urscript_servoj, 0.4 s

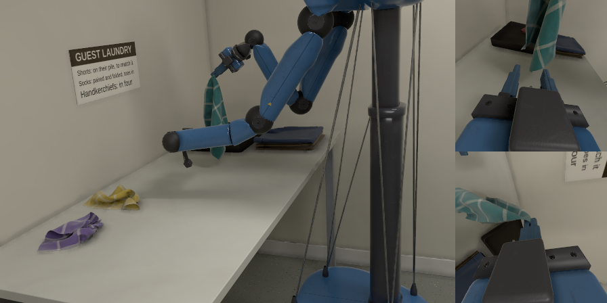R joints -27 22 132 -22 -102 -78, 565 -56 384, 81 0 -59, 59 0 81, 2. L joints 13 27 58 77 -100 -98, 584 115 152, 4 -98 -21, -100 -4 -1, 44. Torso joints 728. Base. Camera -262 1768 601, 39 -88 -27, -92 -38 -8
servoj([-0.4788, 0.3771, 2.3001, -0.3857, -1.7751, -1.3607]) # right
rq_move(250) # right
servoj([0.2320, 0.4654, 1.0123, 1.3436, -1.7375, -1.7091]) # left
rq_move(134) # left
set_torso([0.728])
set_base([0.000, 0.000, 0.0000])

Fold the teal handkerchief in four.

servoj([-0.4788, 0.3765, 2.3007, -0.3859, -1.7743, -1.3607]) # right
rq_move(255) # right
set_base([0.000, 0.000, 0.0003])
